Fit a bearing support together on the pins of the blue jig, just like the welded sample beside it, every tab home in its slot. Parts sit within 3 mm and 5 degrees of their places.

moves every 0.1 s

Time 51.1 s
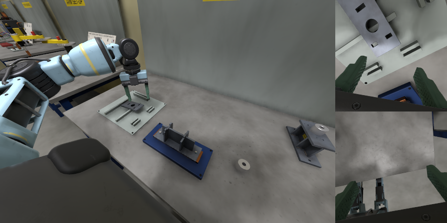C542 R594538241500600500582500443110e598488164 L461584366505599487597498525077e397541327 E534542

L481506527498462500500
L482508526498463499500
L483513524498466499500e495500498
L485517521498471500500
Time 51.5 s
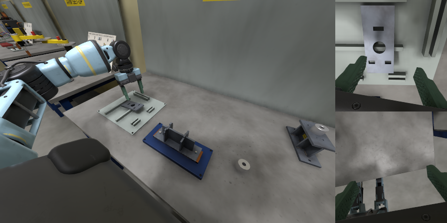C542 R594538241500600500582500443110e598488164 L453588377512599489569500572077e395542326 E534542

L491518514499482500500
L496517506500492500500
L499510501
hold
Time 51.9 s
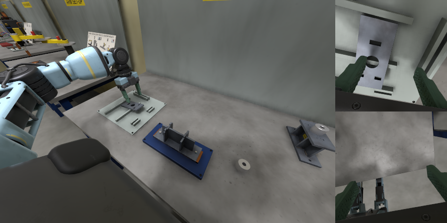C542 R594538241500600500582500443110e598487164 L450595381514599490556500583077e394543326 E534542

L501500500
hold
L500500499
L495500493
L491499486499501501500
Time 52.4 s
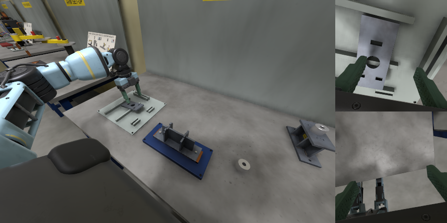C542 R594538241500600500582500443110e598487164 L450595380514599490556500583077e393544325 E534542

L490499484
L491500485
L494500491
L498500497
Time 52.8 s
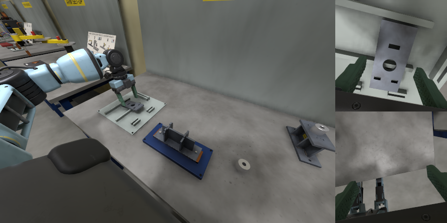C542 R594538241500600500582500443110e598488164 L446595374513599490557501582077e388544322 E534542

hold
hold
L499505500
L499510500
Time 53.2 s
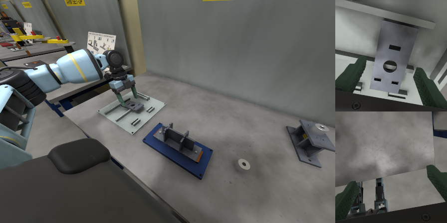C542 R594538241500600500582500443110e598487164 L446596374513599489557501582077e388544322 E534542

L499514500
L500516500
L501514500
L501511499
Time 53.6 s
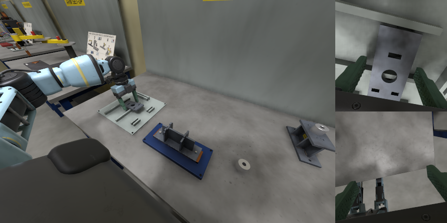C542 R594538241500600500582500443110e598487164 L446602374513599489557501582077e388546322 E534542

L501506499
hold
hold
L500500500500500500460
L500500500499500500460
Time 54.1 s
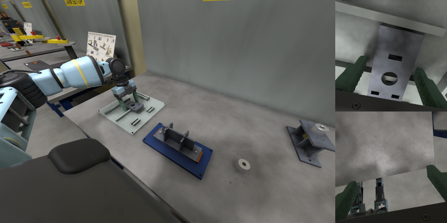C542 R594538241500600500582500443110e598488164 L446603373513599489557501582074e387546322 E534542

L500500500499500500460
L500500500500500500460
L500500500500500500490
L500500500500500500490
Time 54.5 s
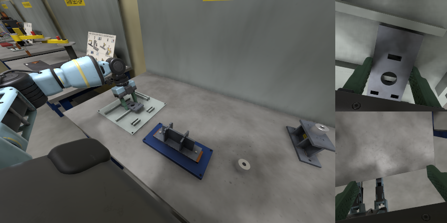C542 R594538241500600500582500443110e598487164 L446603373513599489557502582058e388546322 E534542

L500500500500500500490
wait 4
L500492500500501500500
L501483499500502500500
L507473494501509500500
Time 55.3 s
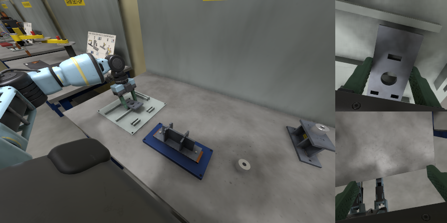C542 R594537241500600500582500443110e598487164 L446599373513599489559502581058e388545321 E534542

L512468488502517500500
L518472482502526500500e506492504
L522481477502533500500e510492507
L525487475502537501500e511494507
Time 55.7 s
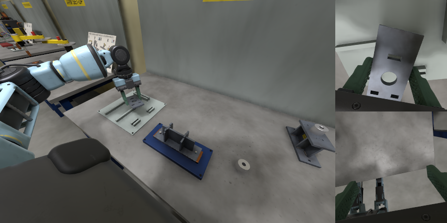C542 R594538241500600500582500443110e598488164 L455589365507599487587500550058e390543323 E534542

L525490474502538501500e514496509
L526490474502537500500e513496508
L525490475502537500500e514496508
L525490476502537500500e517496509
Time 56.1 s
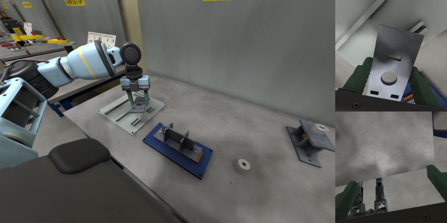C542 R594538241500600500582500443110e598488164 L466585354499599489600500495058e396541327 E534542

L525490476502537500500e517494509
L525490475502537500500
L525490475502537500500
L526490476502537499500
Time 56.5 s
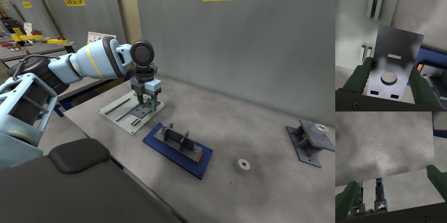C542 R594538241500600500582500443110e598488164 L477581344494600493582501443058e404539331 E534542

L526490476501537498500
L526490476500537498500e522494508
L526491475500538498500e524492507
L527490475501537498500e525492506
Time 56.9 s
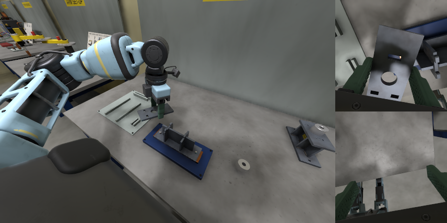C542 R594538241500600500582500443110e598488164 L487578335494600497545499411058e414537334 E534542

L527490476501537498500
L527490476500537498500
L527490475500537498500
L526490475500537498500
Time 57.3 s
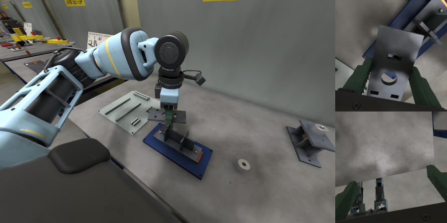C542 R594538241500600500582500443110e598488164 L500574323497600500483500401058e426535336 E534542

L525492477500536498500e526495502
L521500481500530498500e522497501
L516508485500522498500
L509513491500513499500
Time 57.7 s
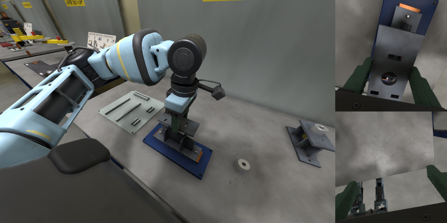C542 R594538241500600500582500443110e598488164 L508575315499600501446500416058e436535337 E534542

L504513496500506500500
L501508499
hold
hold
hold
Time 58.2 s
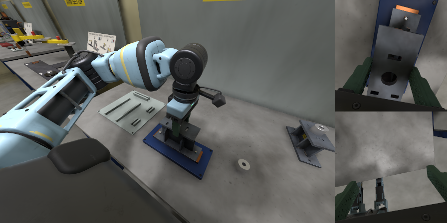C542 R594538241500600500582500443110e598488164 L509578314499600501443500418058e437537337 E534542

L499500498
L498501497
L498502496
L498501495
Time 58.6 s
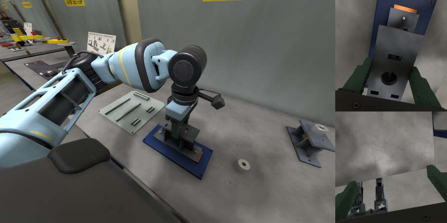C542 R594538241500600500582500443110e598488164 L508579313499600501443500418058e436537337 E534542

L498502495501500499500
L498502496
L499503498
L500504499
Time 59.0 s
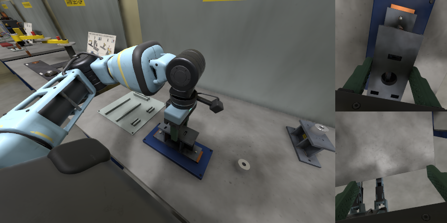C542 R594538241500600500582500443110e598488164 L508581312500600502444501418058e436538337 E534542

L500504499
L500504500
L500504500
L500504500
L500504500
